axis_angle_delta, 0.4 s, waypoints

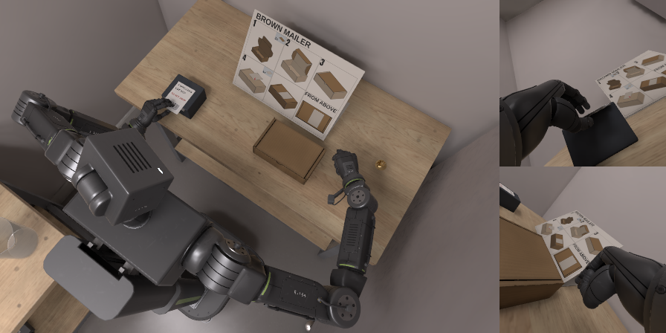R 546 -279 129, 35 35 -87, 61 62 49, 0, tips 18 37 67, 15 39 104, 5 37 63, -9 34 56, -19 33 50. L 399 308 78, 86 -27 -43, -45 -2 -89, 13, tips 13 -27 105, 20 -53 105, 5 -53 105, -8 -34 56, -18 -33 50. Base. Camera 75 -285 1200, 26 19 -95, 58 -82 -1

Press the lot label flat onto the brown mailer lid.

right position: 0.2 0.9 -0.2; rotation: -0.75 0.67 0.00 3.8; thumb: 0.1 0.0 0.0; index: 0.0 0.2 0.1; middle: 0.0 -0.1 0.0; ring: 0.0 0.0 0.1; little: 0.0 0.0 0.0
left position: 0.0 0.0 0.0; gripper: 0.0; thumb: 0.0 -0.8 0.0; index: 0.0 0.9 0.0; middle: 0.0 0.8 0.0; ring: 0.0 0.0 0.0; little: 0.0 0.0 0.0
base: 0.0 0.0 0.0
